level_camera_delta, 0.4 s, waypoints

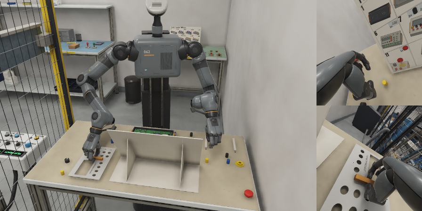R -338 852 1052, 0 100 0, -40 0 -92, 2, tips 17 32 107, 25 57 109, 6 45 63, -14 42 57. L 260 751 1041, 0 100 0, -17 0 99, 17, tips 17 -23 107, 26 -69 109, 6 -44 75, -13 -40 67. Camera 863, 0 45 89, 100 0 0

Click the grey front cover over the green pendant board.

R500493500500500500498t503518491i499483489m500500500r500499500 L500500500500500500501t500500500i500500500m500500500r500500500
